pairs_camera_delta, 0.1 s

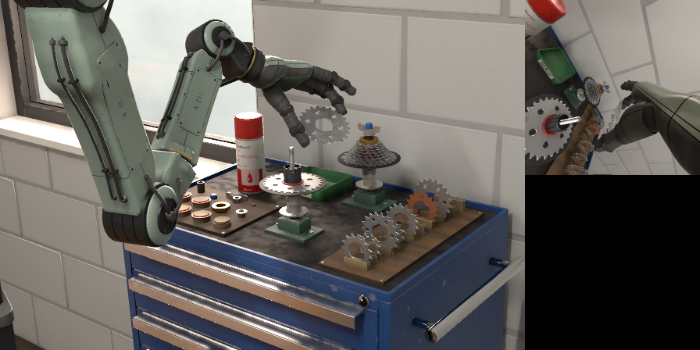R 97 -92 1591, 56 82 9, 57 -46 68, 111, tips 26 20 153, 34 169 120, 6 132 150, -20 159 130. Base. Camera 656, -5 -94 -33

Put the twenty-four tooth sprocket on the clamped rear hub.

position x=-11 y=+3 z=+1 rotation rx=-4.6 ry=-3.7 rz=-3.9 grip=-15 thumb thumb_x=-1 thumb_y=+10 thumb_z=+0 index index_x=+0 index_y=+1 index_z=-1 middle middle_x=+1 middle_y=-11 middle_z=+2 ring ring_x=+0 ring_y=-1 ring_z=+0
